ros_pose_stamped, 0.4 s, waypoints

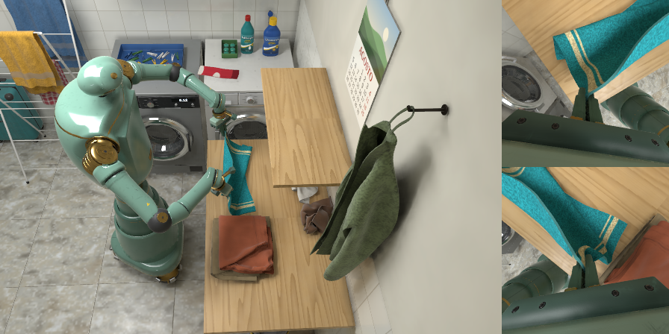R 486 -161 982, 22 27 -94, 77 -64 0, 3. L 489 204 982, 14 -14 -98, -71 -70 0, 3. Base. Camera 500 -1130 2450, 6 60 -80, 100 -6 3
right_pose: {position: {x: 0.4858, y: -0.1612, z: 0.9818}, orientation: {x: -0.891, y: -0.419, z: -0.158, w: 0.076}}
right_gripper: {position: 0.0028}
left_pose: {position: {x: 0.4888, y: 0.2038, z: 0.9820}, orientation: {x: 0.918, y: -0.384, z: 0.091, w: 0.037}}
left_gripper: {position: 0.0027}
base: {forward: 0.0000, left: 0.0000, turn_left: 0.000}

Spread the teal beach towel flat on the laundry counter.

right_pose: {position: {x: 0.4424, y: -0.1609, z: 0.9372}, orientation: {x: -0.913, y: -0.377, z: -0.144, w: 0.059}}
right_gripper: {position: 0.0005}
left_pose: {position: {x: 0.4462, y: 0.2030, z: 0.9365}, orientation: {x: 0.937, y: -0.340, z: 0.080, w: 0.028}}
left_gripper: {position: 0.0000}
base: {forward: -0.0001, left: 0.0000, turn_left: 0.000}
